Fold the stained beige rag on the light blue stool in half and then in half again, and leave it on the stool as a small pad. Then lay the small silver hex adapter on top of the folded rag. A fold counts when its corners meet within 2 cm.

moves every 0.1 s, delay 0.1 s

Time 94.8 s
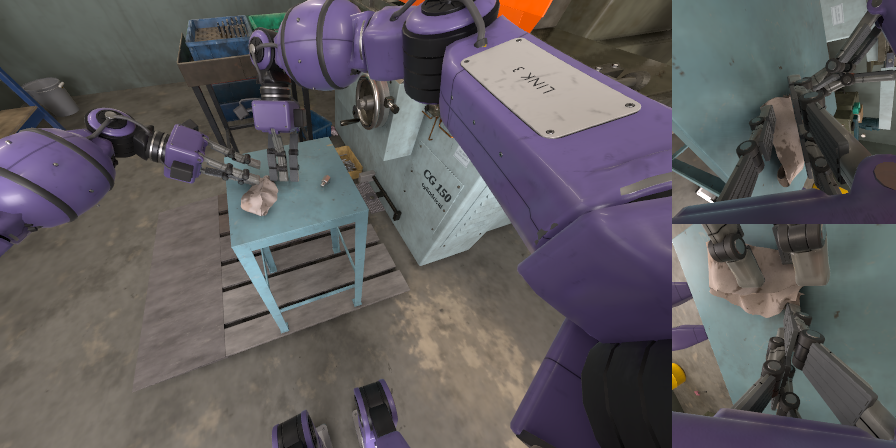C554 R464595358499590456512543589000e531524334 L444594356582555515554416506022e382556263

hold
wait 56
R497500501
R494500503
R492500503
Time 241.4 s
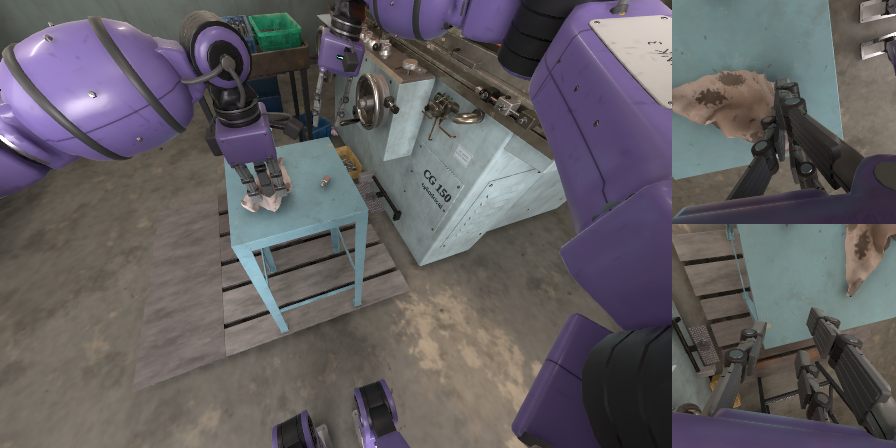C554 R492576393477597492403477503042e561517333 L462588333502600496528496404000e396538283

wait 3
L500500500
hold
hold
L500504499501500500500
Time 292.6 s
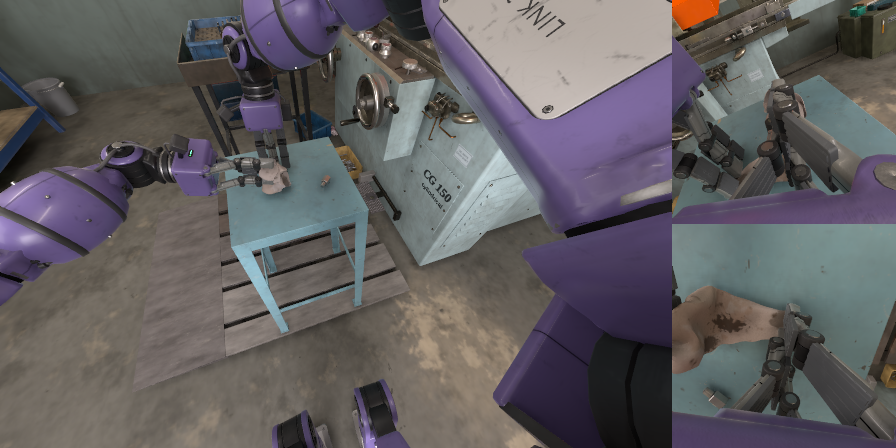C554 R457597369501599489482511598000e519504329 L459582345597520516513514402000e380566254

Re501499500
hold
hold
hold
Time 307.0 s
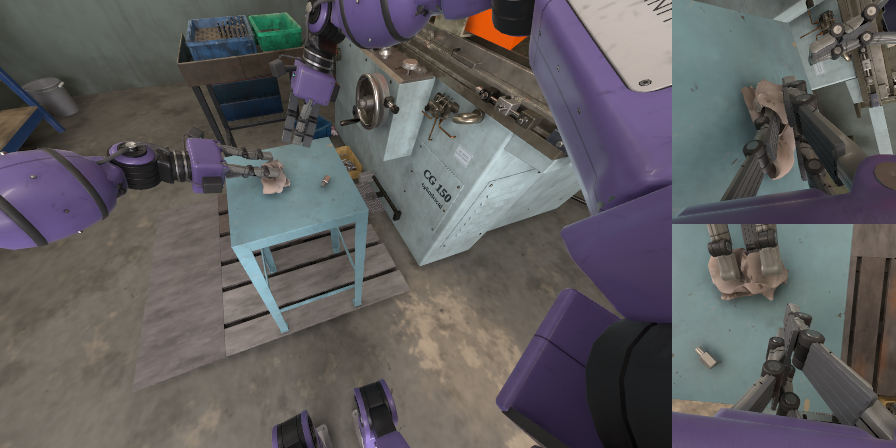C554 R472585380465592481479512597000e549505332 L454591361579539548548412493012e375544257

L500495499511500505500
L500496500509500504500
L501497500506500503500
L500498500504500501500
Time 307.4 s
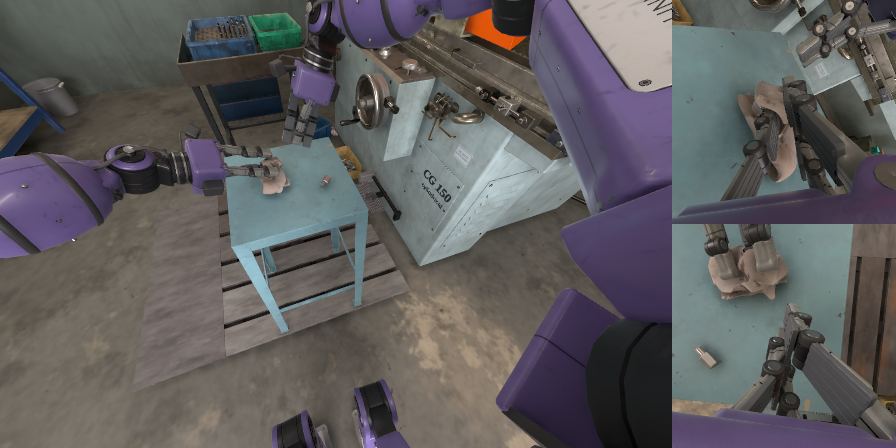C554 R472585380465592481479512597000e549505332 L454590361576538552553416484012e374545254

hold
L500500500500500500500
hold
hold
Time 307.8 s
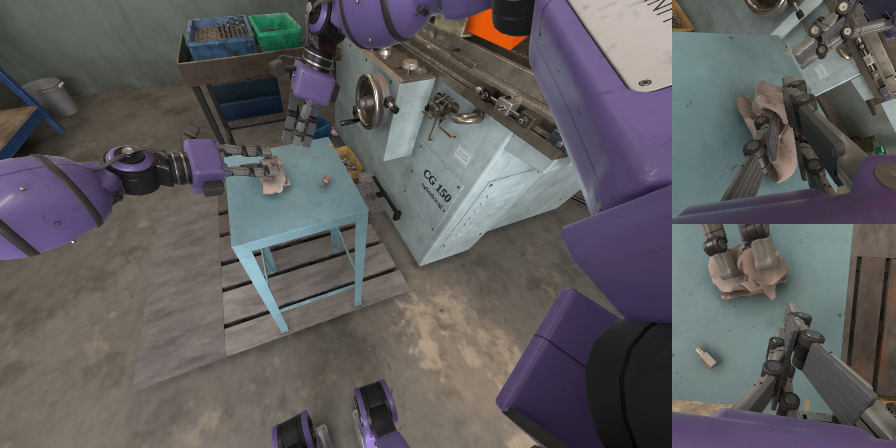C554 R472585380465592481479512597000e549505332 L454590361576537553553417482012e374545254

hold
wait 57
Re504504500
Re508512502
Re511517503
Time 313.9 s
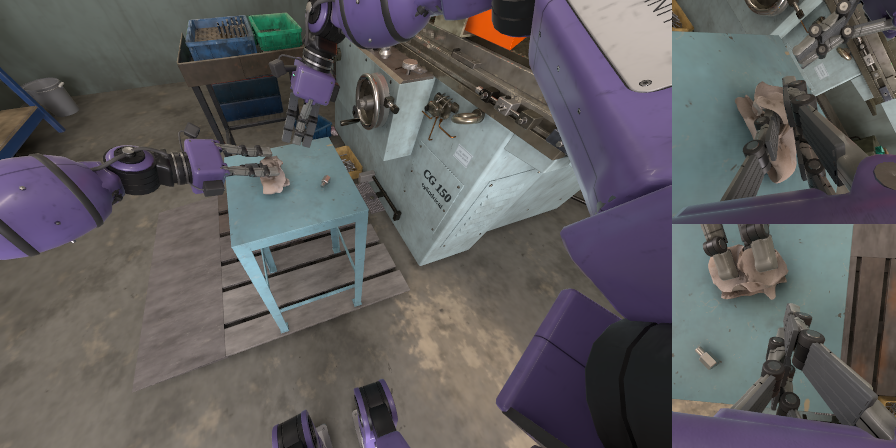C554 R472584380465592481480512597000e550507333 L454590361576537553553417483012e374545254

Re510519503 Le500500500
Re510524503
Re508523503
Re506520502
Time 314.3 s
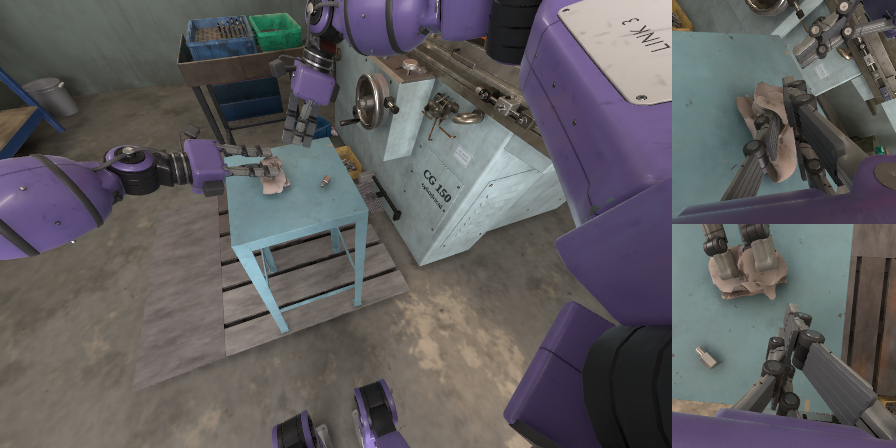C554 R472585380466592481479512597000e554516334 L454590361576537553553417482012e374545254

Re505521502
Re504519501
Re503522501
R500500499501500500500e503521501
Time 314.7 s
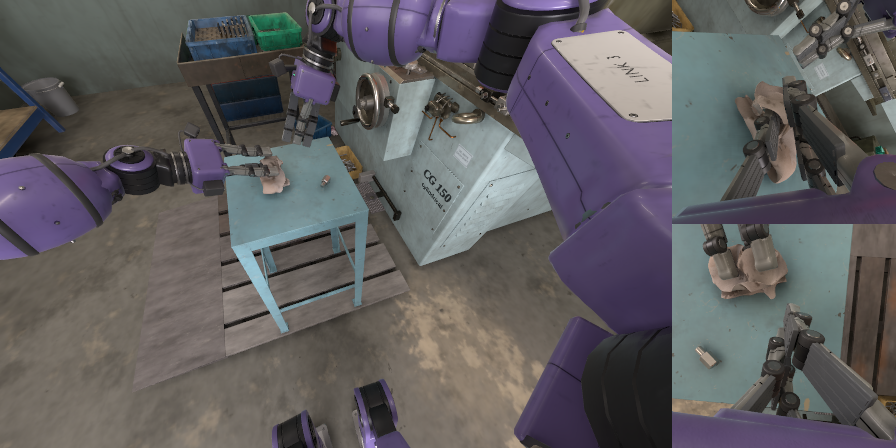C554 R472584380465592481480512597000e556524334 L454590361576537553553417483012e374545254

R503499490504499497500e512513498 L500501500497500499500
R506495479507498494500 L500500501494500497500
R510492468510497492500 L500499500491500496500
R511490462513497491500 L499499501489500495500
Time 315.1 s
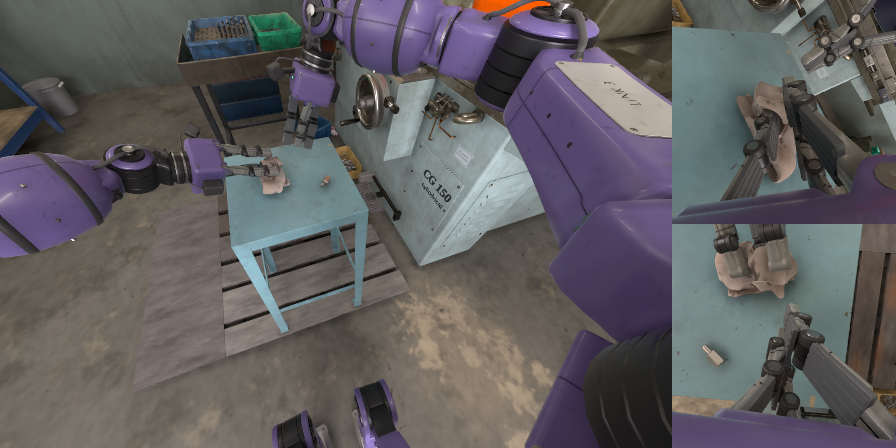C554 R474583374472595488478506597000e563525333 L454590361578538550550414488012e374544255

R509493461514497490500 L499500501490500496500
R505495463514497489500 L500500501493500497500
R497501468514499489500 L500499501496500498500
R489505474514500490500
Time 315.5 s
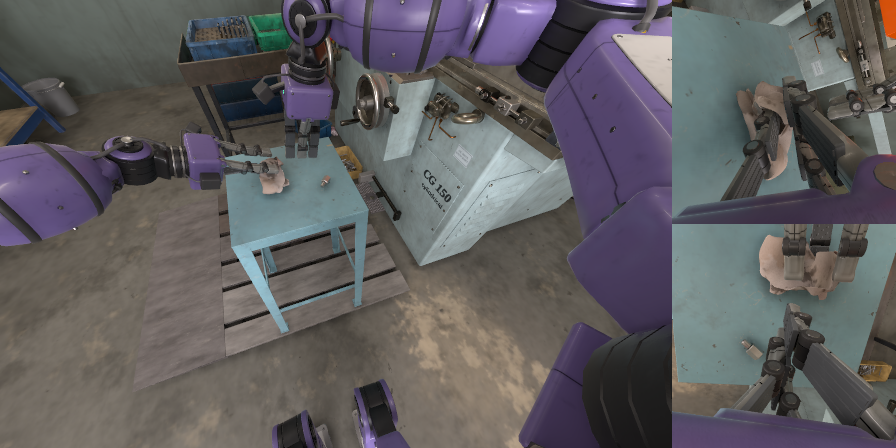C554 R477581356488599512474485595000e567518332 L454590361580540545545411499012e375543258

R486508479513501491500
R487509483512501493500
R489511489508501495500
R492513495
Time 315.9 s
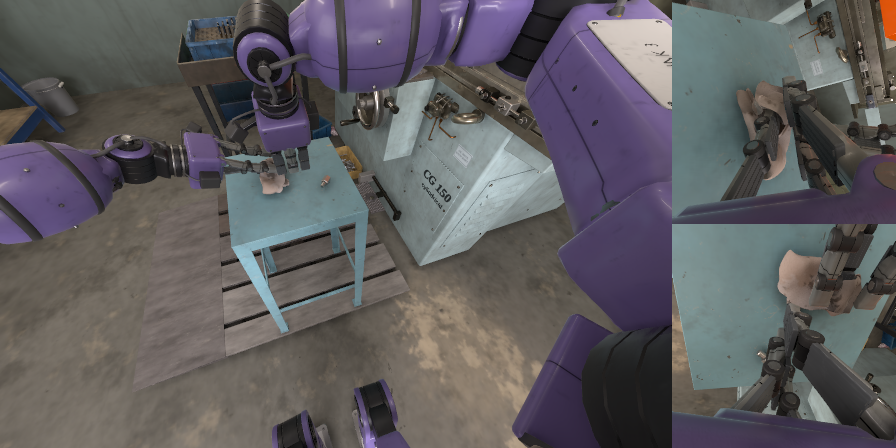C554 R472584349498596529473472592000e556518334 L454590361580540545545411500012e375543258

R494514500
R495515502
R497513502
R498511500
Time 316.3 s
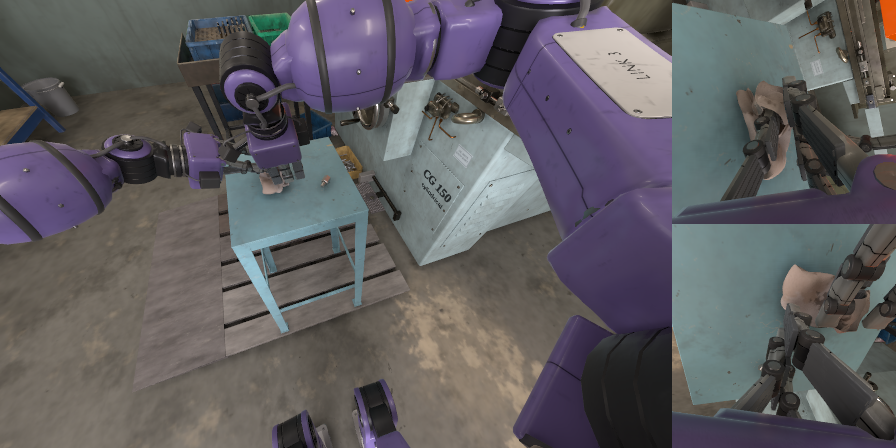C554 R469591349499596529473472592000e553521334 L454590361580540545545411500012e375543258

R499509500
R500508500
R501508500
R500509500
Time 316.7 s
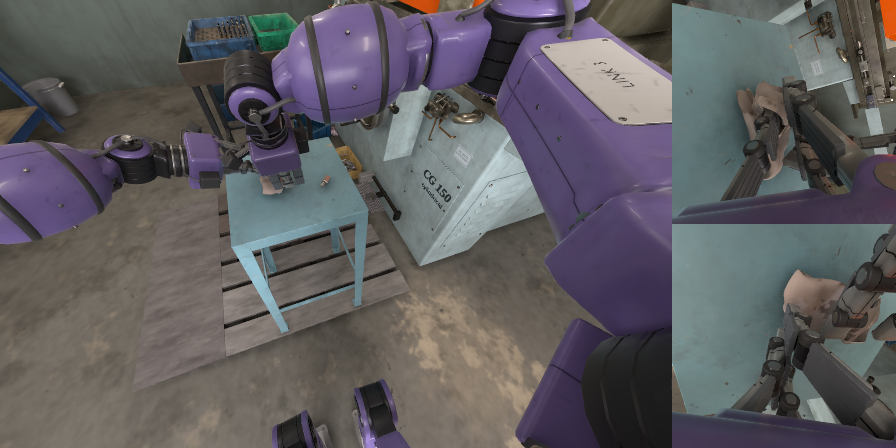C554 R469594349499596529473472592000e553523335 L454590361580540545545411500012e375543258

R500506500e499499500
hold
hold
hold
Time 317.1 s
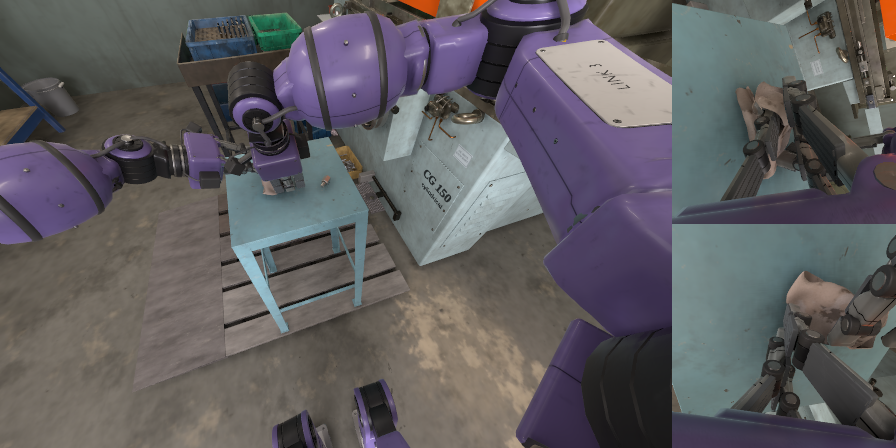C554 R469596349499596529473471592000e553523335 L454590361580540545545411500012e375543258

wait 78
R500501500
R500502500
R500502500 L498500504
L496500509
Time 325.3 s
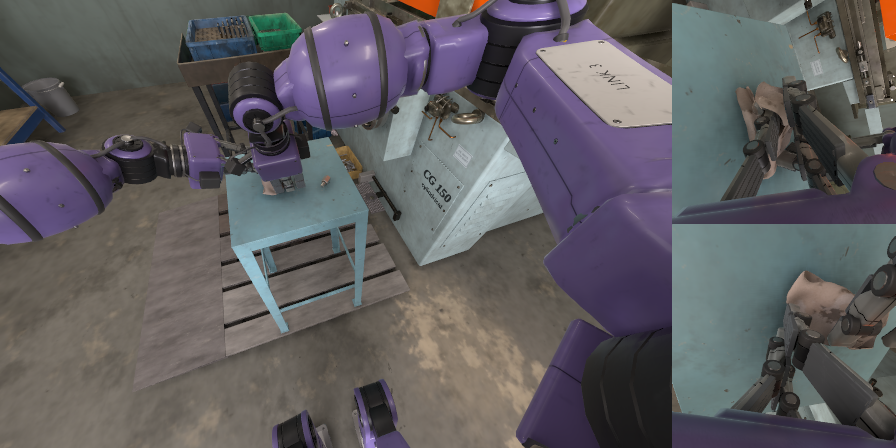C554 R469597349499596529473472592000e553523335 L454590362580540545545411500012e376543258

L496500511
L496500510
hold
L499500502
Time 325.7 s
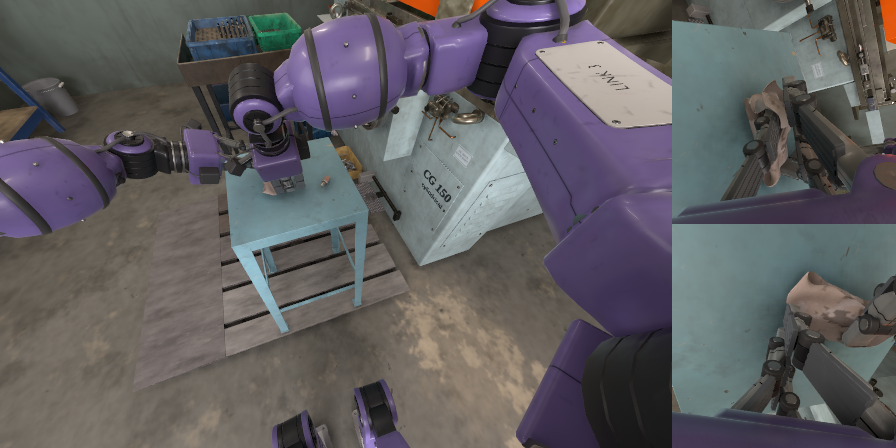C554 R469597349499596529473471592000e553523335 L452590366580540545545411500012e377544260

hold
L500500500
hold
hold
hold
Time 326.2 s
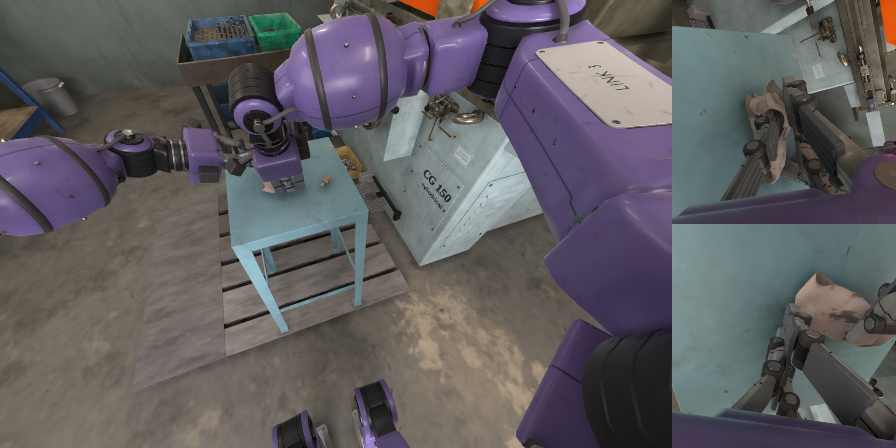C554 R469597349499596529473472592000e553523335 L452590366580540545545411500012e377544261

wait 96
R500497502
R500494503
R500496505
R500501505
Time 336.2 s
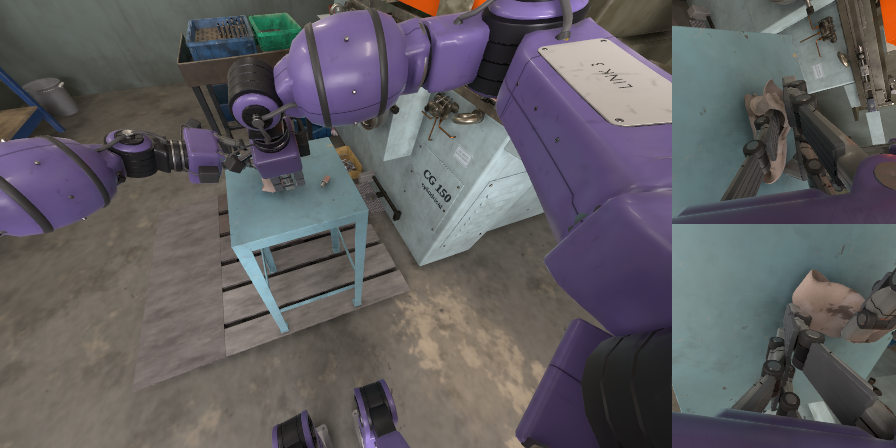C554 R469595351499596529473472592000e553523335 L452590366580540545545411500012e377544261

R500504504
R499505502
R500505500
R500504500
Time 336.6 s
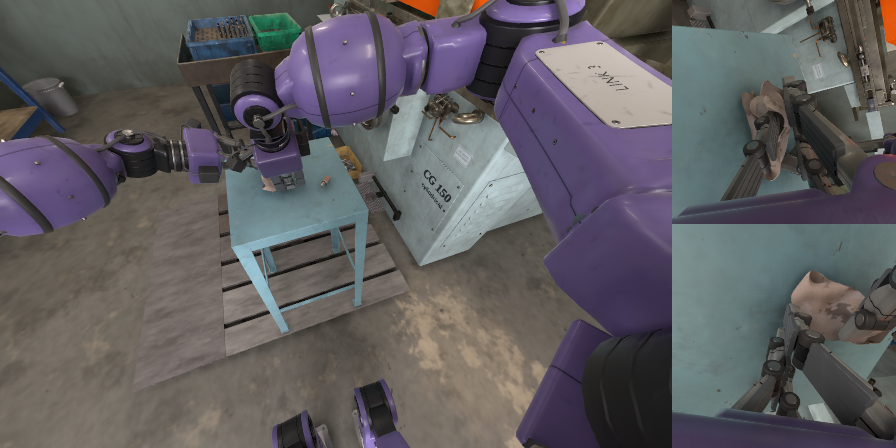C554 R469597351499596529473472592000e553524335 L452590366580540545545411500012e377544261

hold
R500502500
hold
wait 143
R500493500501496498500
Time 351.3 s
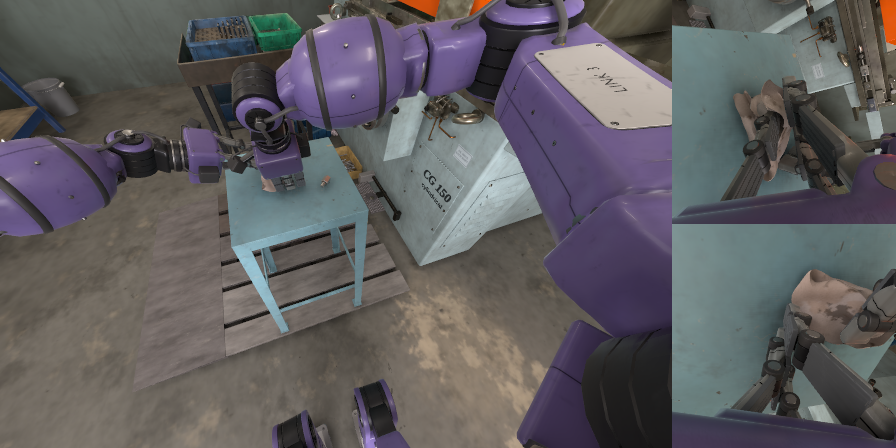C554 R469597351499596529472471592000e553524335 L452590366580540545545411500012e377544261

R500484500502492497500
R499481502502490497500
R497486503502489496500
R494492505502486495500
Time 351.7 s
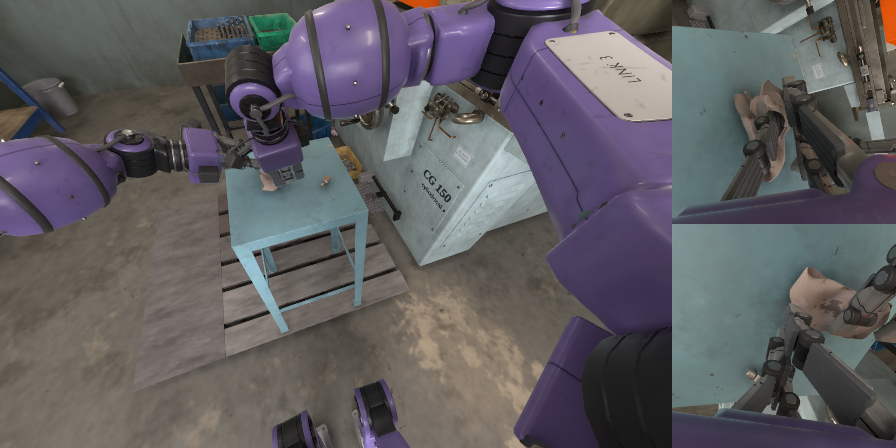C554 R468590352499595532459470586000e552520335 L452590366580540545545411500012e377544261

R492497506501484494500
R492498507501484494500
R493499506502485495500
R495502504502489497500
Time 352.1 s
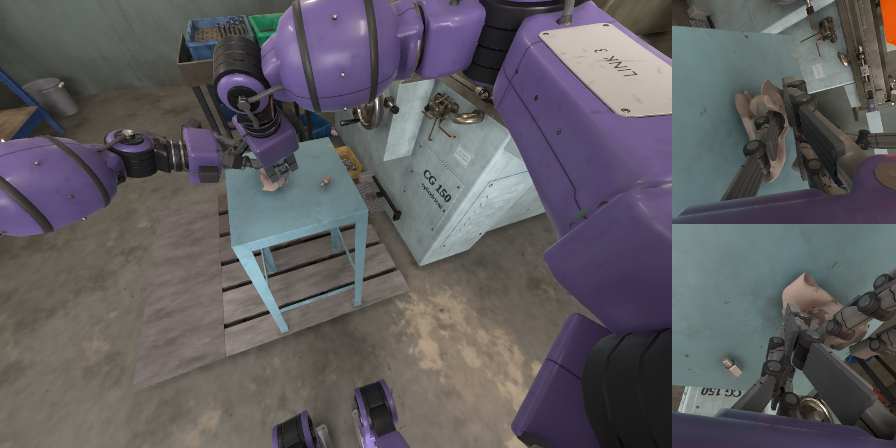C554 R465589355499594534437473573000e549519335 L452590366580540545545411500012e377544260

R497506503501494498500
R499510502
R500511501
R500509500
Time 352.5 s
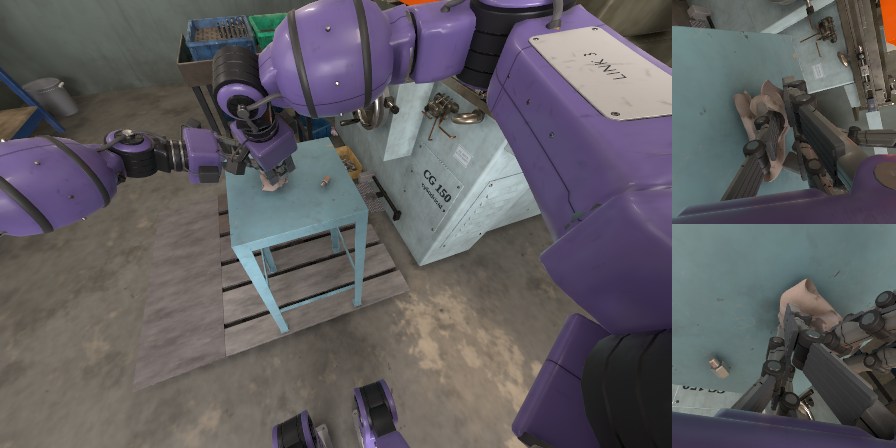C554 R464594355499594535433474570000e548521335 L452590366580540545545411500012e377544260

R500507500
R500506500
R500505500
R500503500
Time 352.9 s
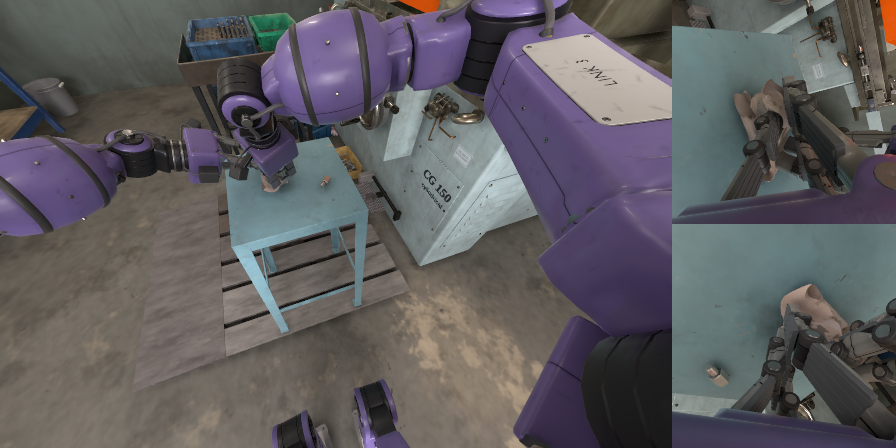C554 R464595356499594535433474570000e548522335 L452590366580540545545411500012e377544261

hold
hold
L500500505
L500500510
L500500512
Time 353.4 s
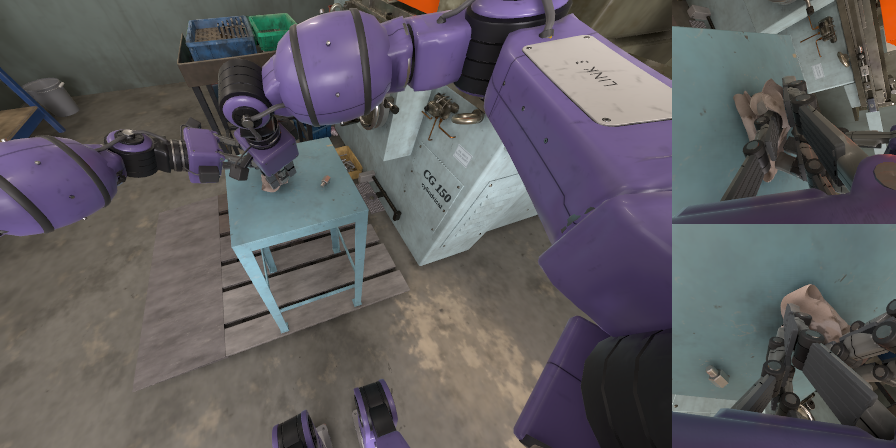C554 R464595356499594535433473570000e548522335 L452590367580540545545411500012e378544262

L499500511
L499500507
hold
hold
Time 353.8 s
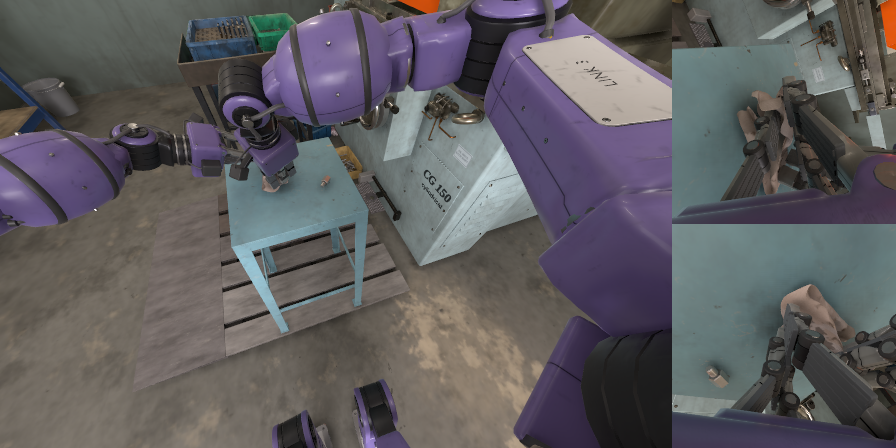C554 R464595356499594535433473570000e548522335 L452590371580540545545411500012e380545265

hold
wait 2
L499501501
hold
hold
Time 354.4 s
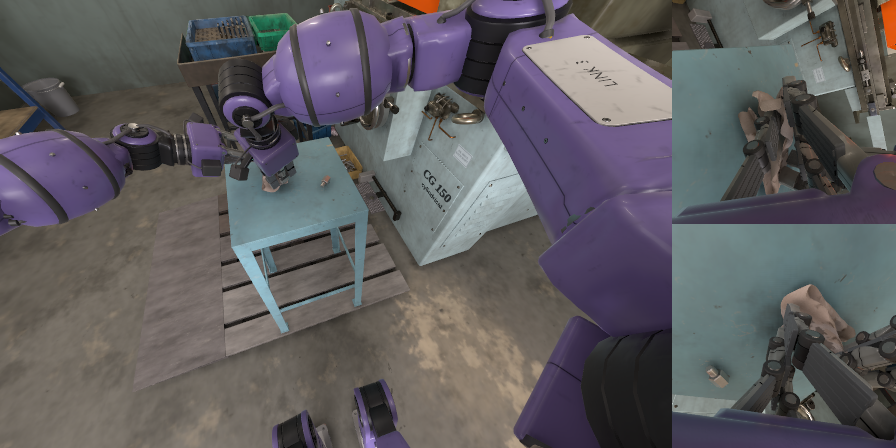C554 R464595356499594535433473570000e548522335 L451590371580540545545411500012e380545265

hold
L502500503
L503500505
L504501507
L504501506
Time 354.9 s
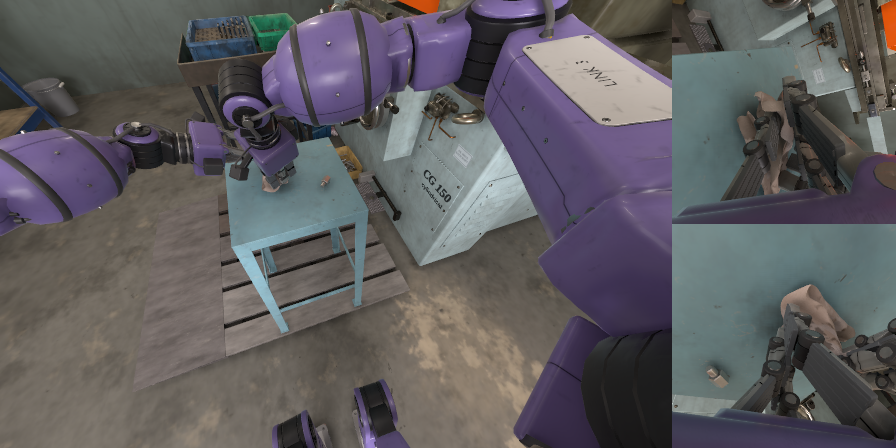C554 R464595356499594535433473570000e548522335 L452590373580540545545411500012e381545266

L503500504
hold
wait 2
L500500500500500500494
hold
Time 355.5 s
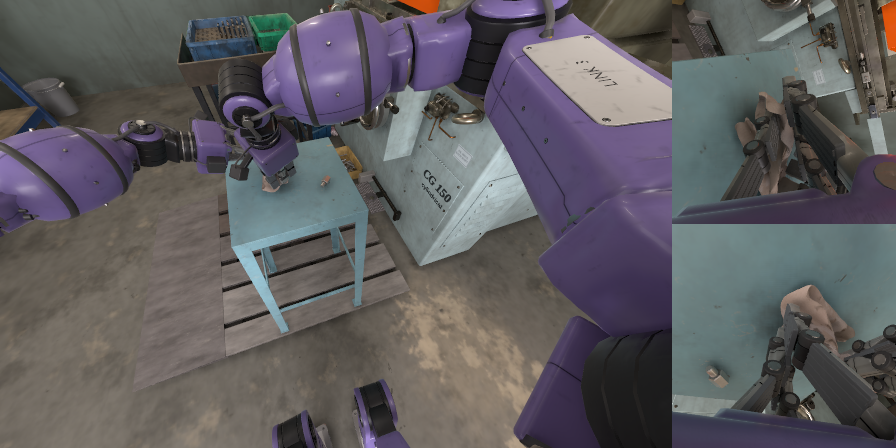C554 R464595356499594535433473570000e548522335 L453590374580540545545411500012e382546267

hold
hold
hold
hold
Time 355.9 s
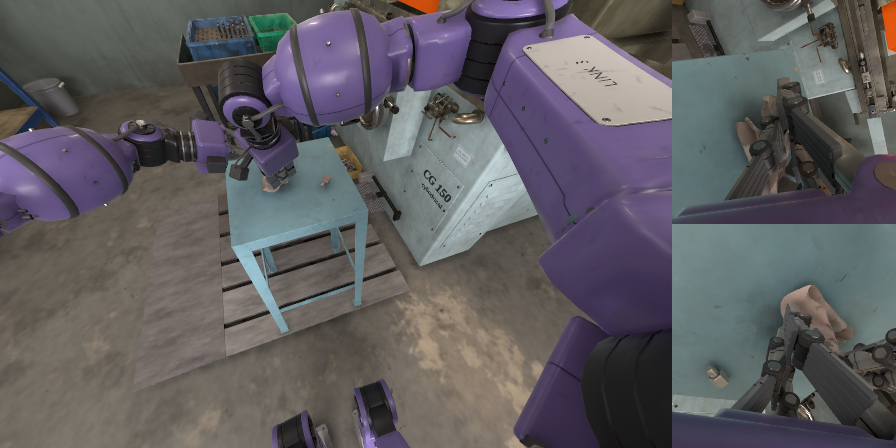C554 R464595356499594535433473570000e548522335 L453590374580540545545411500002e382546267

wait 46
L499502500
L499505499
L498506499
L496505498
L495504497
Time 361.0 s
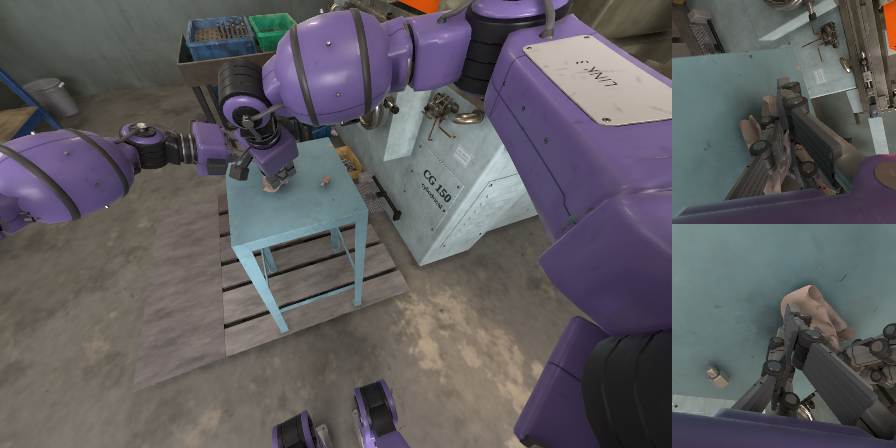C554 R464595356499594535433473570000e548522335 L452592373580540545545411500002e382547266

L494503496
L494501496
L494501497
L496501498
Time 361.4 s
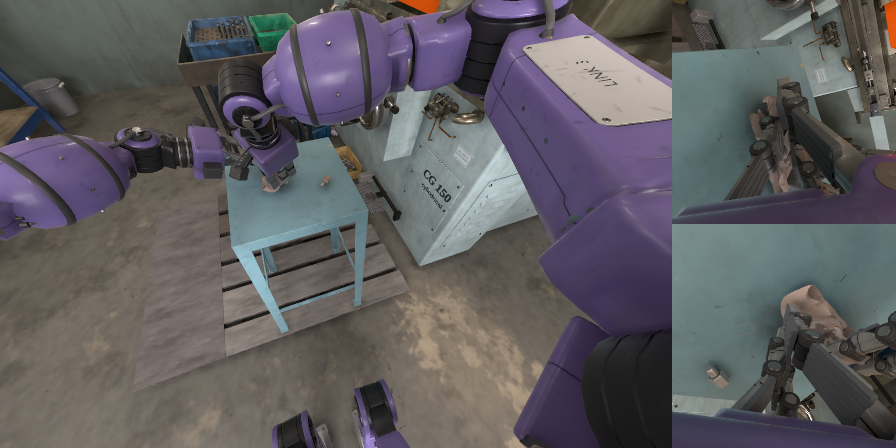C554 R464595356499594535433473570000e548522335 L450592372580540545545411500002e381547265

L498501499
hold
hold
R502494498500500502500e506492499
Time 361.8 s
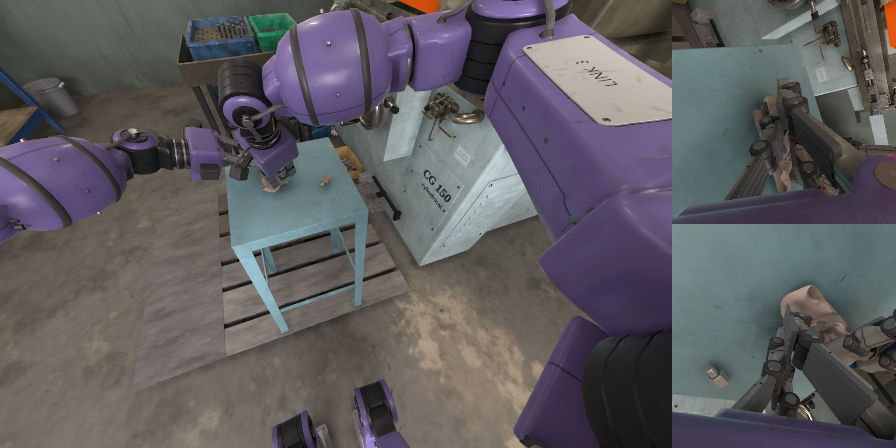C554 R464595356499594535433473570000e548522335 L449593371580540545545411500002e380547264

R505486498499499504500e514488498
R508482501498498505500e521491497
R510485505496497506500
R514489513493496509500
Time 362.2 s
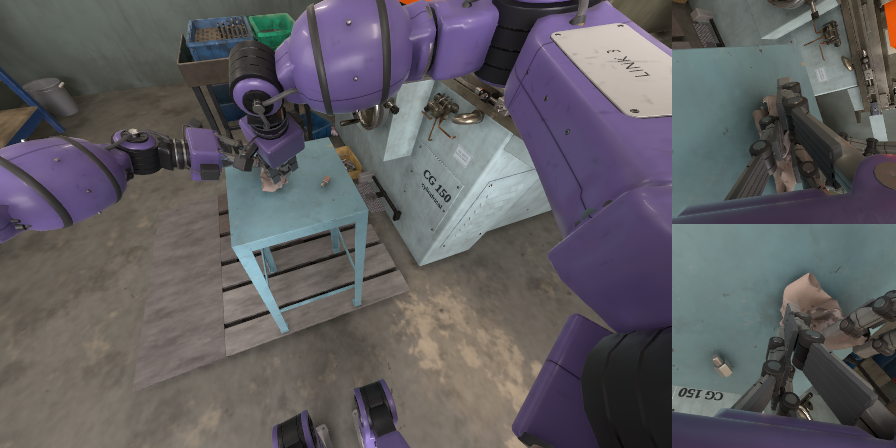C554 R467589356491594532433471569000e556519334 L449593371580540545545411500002e380547264

R518494519490494511500
R517494523489493512500 L500500498
R512495525489493513500 L500500494
R504498530489493513500 L500500493
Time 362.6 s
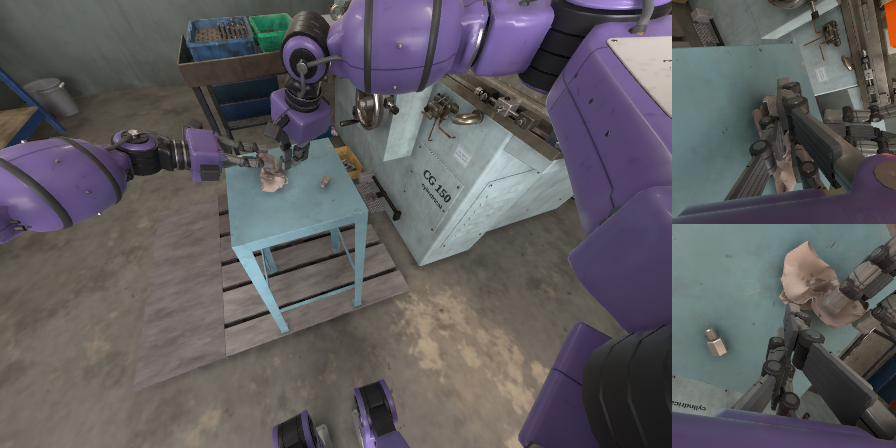C554 R474587365472595514432470567000e571522331 L449593370580540545545411500002e380547263

R496502536489493513500 L500500494
R490505539490493513500 L500500497
R487506538491493512500
R489505531492494510500 L500500499
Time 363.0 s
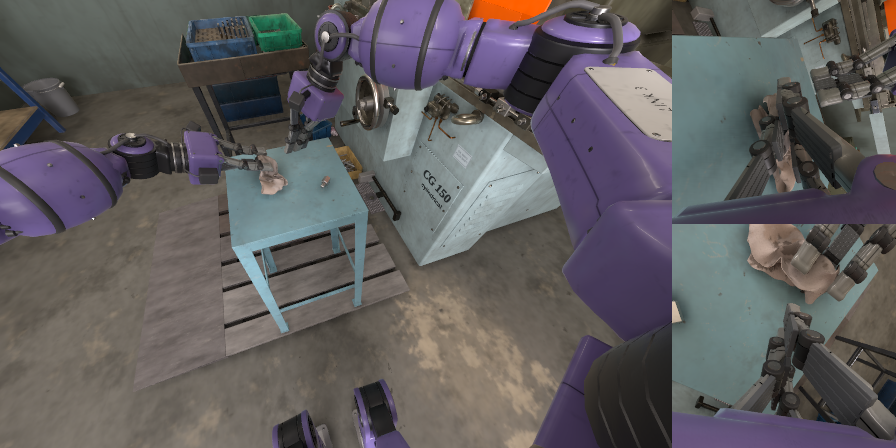C554 R470589383452588493431467564000e566531333 L449593368580540545545411500002e379547262

R492504522495496507500
R496503512498498504500 L500500500
R498501503
hold
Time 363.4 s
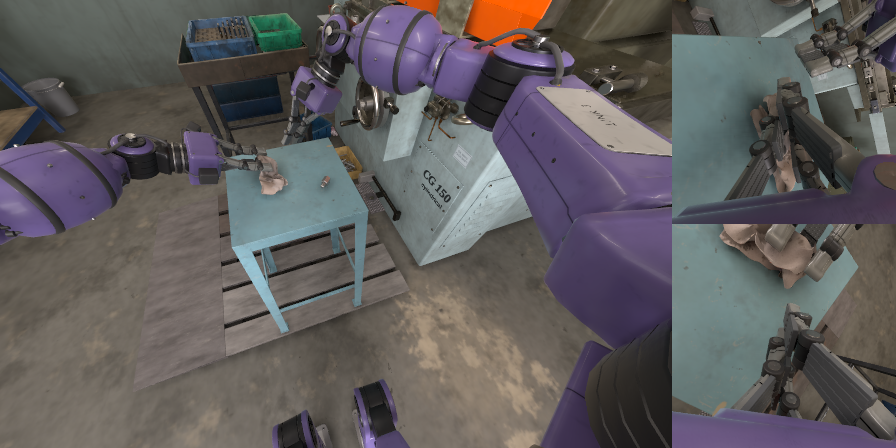C554 R468589387448584488431466564000e559535334 L449593368580540545545411500002e379547262

hold
hold
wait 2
L501500500
hold
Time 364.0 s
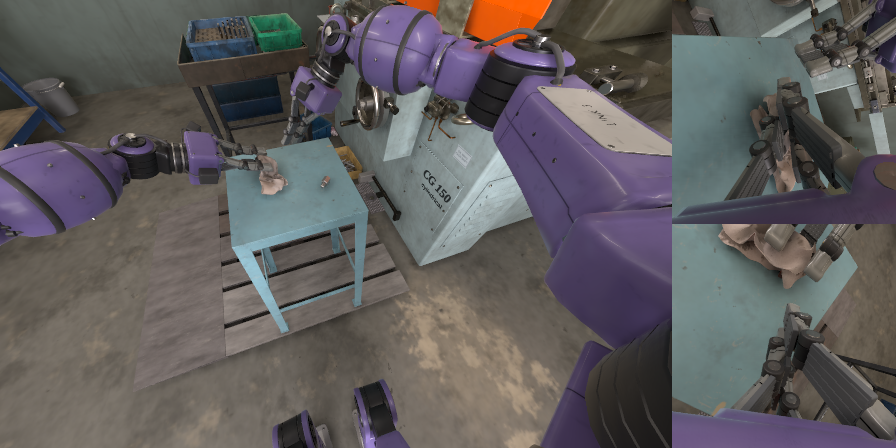C554 R468589387448585488431466564000e559535334 L449593368580540545545411500002e379547262

hold
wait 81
L500499500500500500510
hold
L500498500
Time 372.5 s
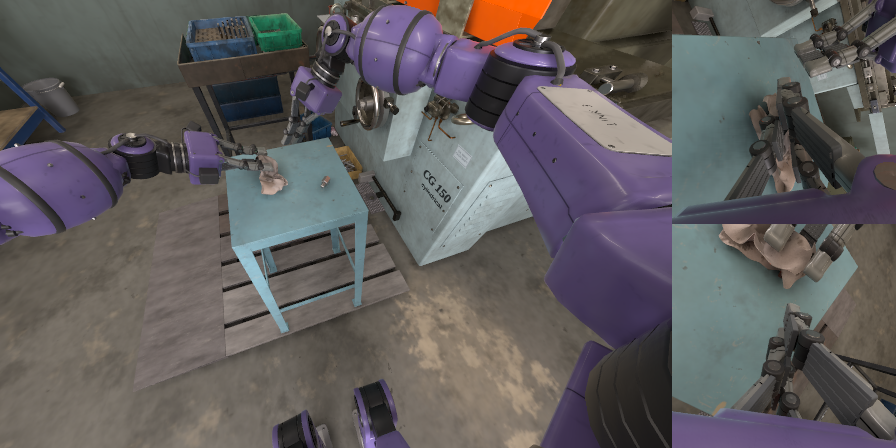C554 R468589387448585488431466564000e559535334 L449593368580540545545411500002e379547262

L500498500
L500498500
hold
L499499499
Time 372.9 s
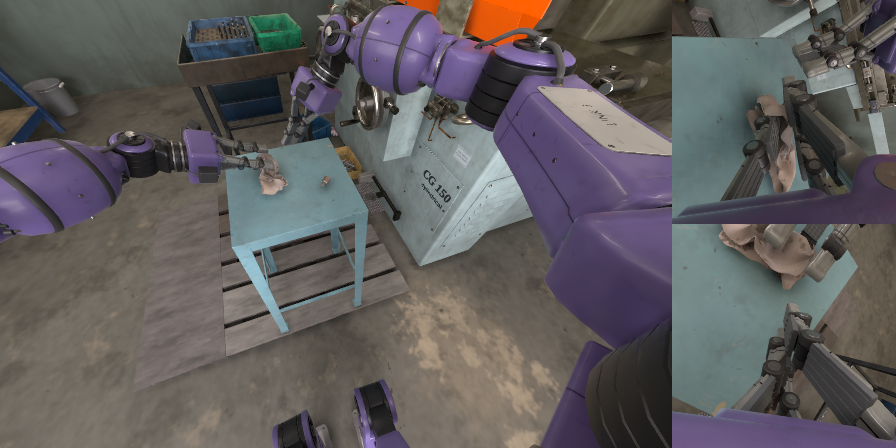C554 R468589387448585488431466564000e559535334 L449592368580540545545411500012e379546262

L496500497
L492500496
L491500495
L492500496
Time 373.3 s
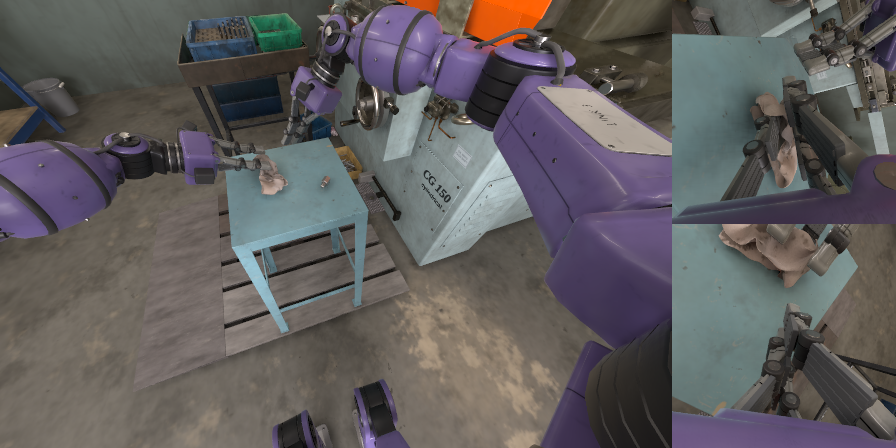C554 R468589387448585488431466564000e559535334 L447592367580540545545411500012e377546260

L495500497
hold
L500500500
hold
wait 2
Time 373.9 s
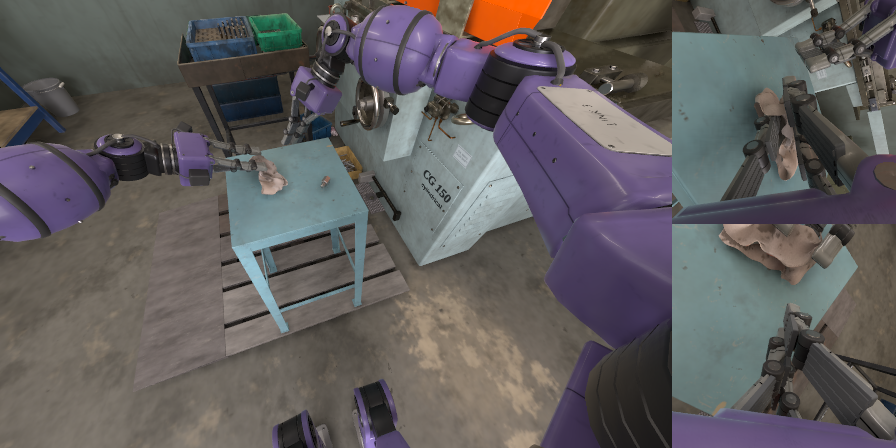C554 R468589387448585488431466564000e559535334 L445592366580540545545411500012e377546259

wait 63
L501500500
L504497501
L508495501
L511496502
L512499502
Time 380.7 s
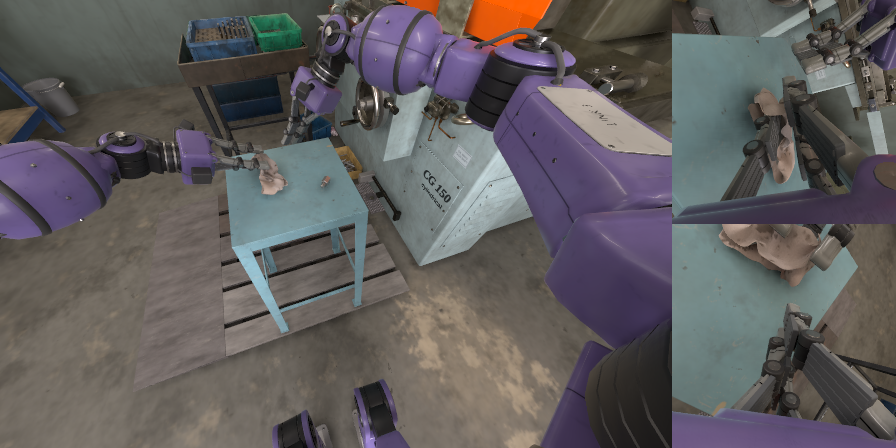C554 R468589387448585488431466564000e559535334 L448591367580540545545411500012e377545260

L510503502
L506506501
L502505500
hold
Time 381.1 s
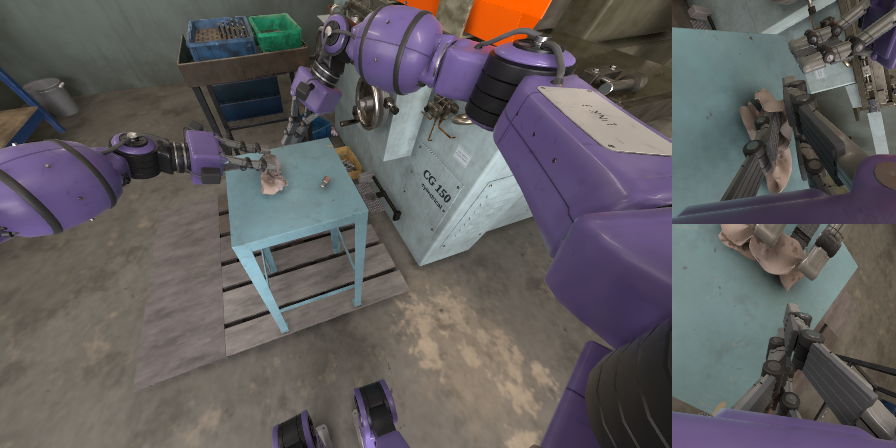C554 R468589387448585488431466564000e559535334 L451593367580540545545411500012e378546261

hold
hold
L500500500
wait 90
R499500500503496501500
R498499500507492502500
R498499500510488503500
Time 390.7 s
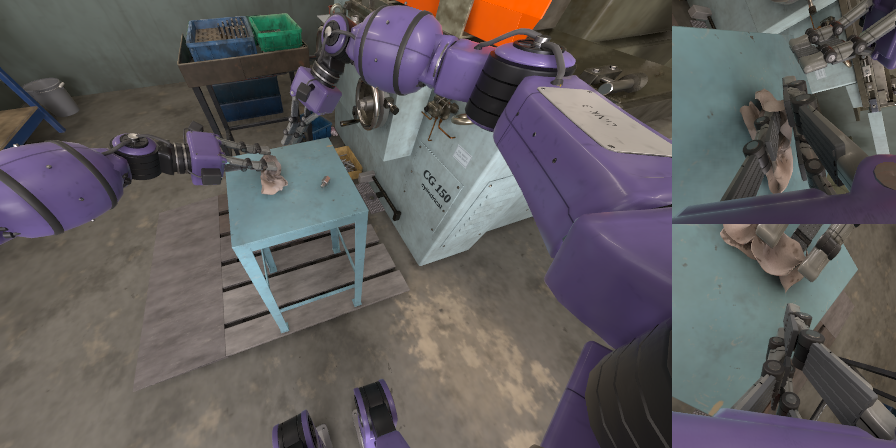C554 R468589387447584490428462558000e560535334 L451593367580540545545411500012e378546261

R498498500512486504500
R497499500512486504500
R497499500512486504500
R497499500512486504500
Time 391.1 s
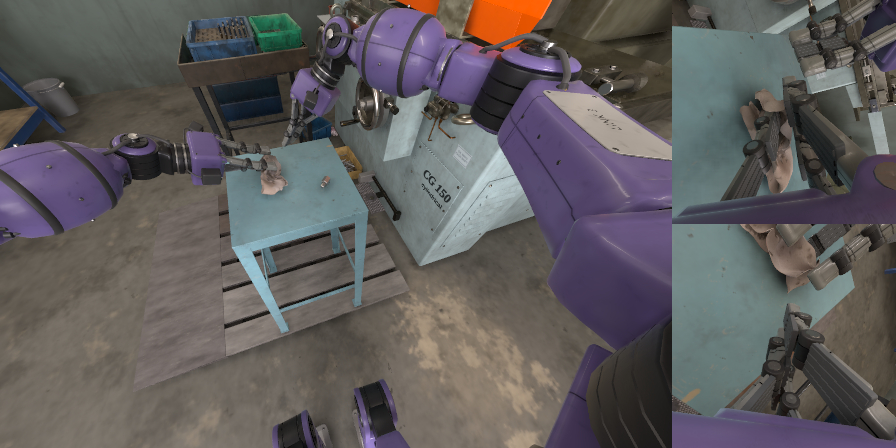C554 R466589387444583494420448530000e562536333 L451593367580540545545411500012e378546261

R498498500512486504500
R498498500512486504500
R497499501512486504500
R497499500511486504500
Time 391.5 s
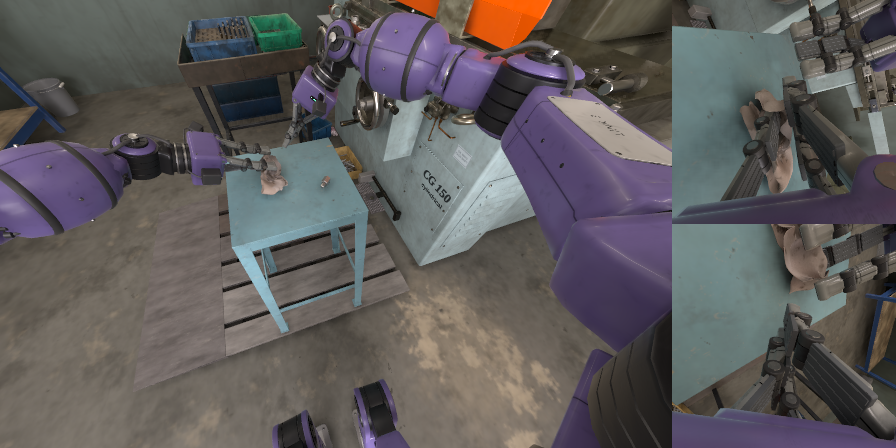C554 R465588388440580496420440502000e564538333 L451593367580540545545411500012e378546261

R497499500511485504500e502503500
R497499500512485504500 Le499497501
R497499500512486504500
R497499499512486504500
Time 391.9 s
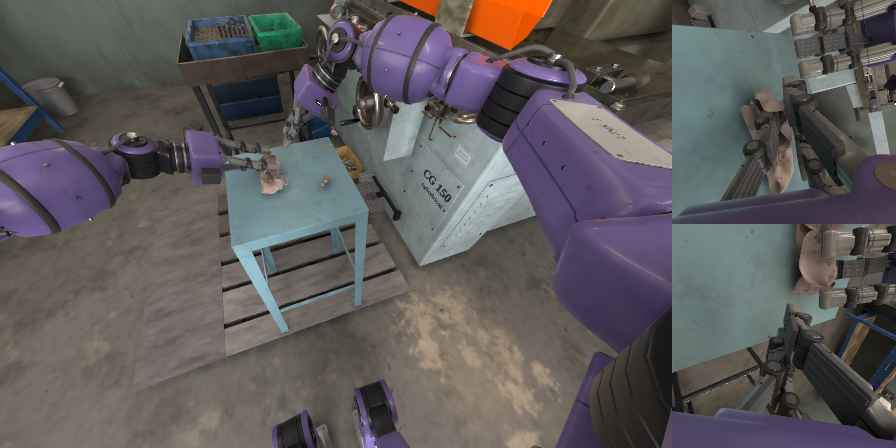C554 R464587387437577496425438477000e565539332 L451592367580540545545411500012e378545261

R498500499512486504500
R497499500511488504500
R497501500509490503500
R493502498505493502500
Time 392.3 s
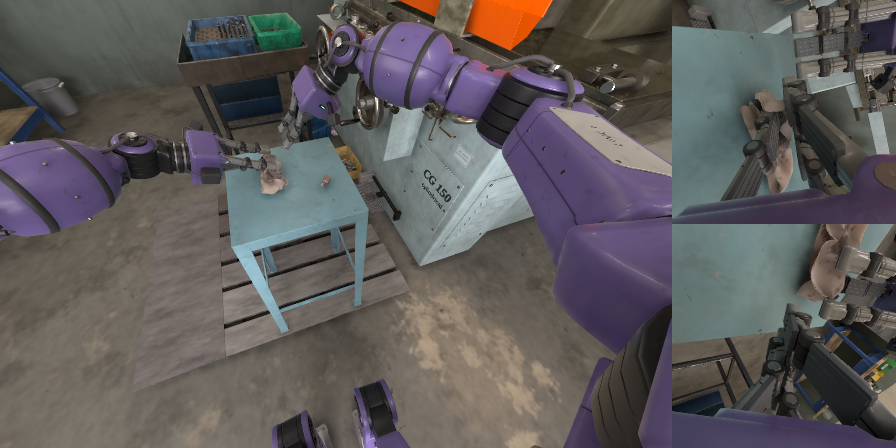C554 R463587387433574496436440452000e566542332 L451592367580540545545411500012e378545261

R488505496
R486507494
R486508494500500500500
R489508495
